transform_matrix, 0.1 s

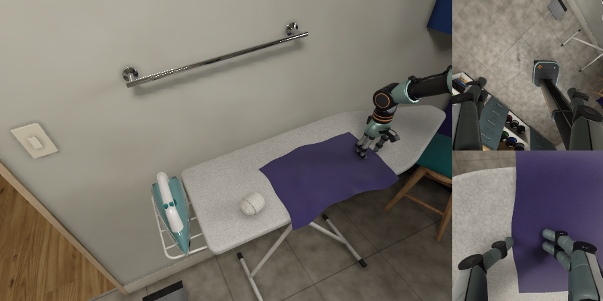R 221 -685 896, 1 1 -100, 71 70 2, 47, tips 0 -31 146, 12 32 147, -12 32 147. L 314 327 1340, 0 0 -100, 0 -100 0, 126, tips 0 75 145, 12 -74 147, -12 -74 147. Camera 352 158 1635, 36 -64 -68, -92 -39 -11
right matrix: -0.705 0.709 0.012 0.221 0.709 0.705 0.010 -0.685 -0.002 0.016 -1.000 0.896; gripper: 0.047; thumb: 0.000 -0.031 0.146; index: 0.012 0.032 0.147; middle: -0.012 0.032 0.147
left matrix: 1.000 0.000 -0.002 0.314 0.000 -1.000 0.000 0.327 -0.002 0.000 -1.000 1.340; gripper: 0.126; thumb: 0.000 0.075 0.145; index: 0.012 -0.074 0.147; middle: -0.012 -0.074 0.147

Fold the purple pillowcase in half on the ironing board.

right matrix: -0.703 0.711 0.011 0.222 0.711 0.703 0.011 -0.683 0.000 0.015 -1.000 0.894; gripper: 0.037; thumb: 0.000 -0.026 0.146; index: 0.012 0.028 0.147; middle: -0.012 0.028 0.147
left matrix: 1.000 0.000 -0.001 0.314 0.000 -1.000 0.000 0.326 -0.001 0.000 -1.000 1.340
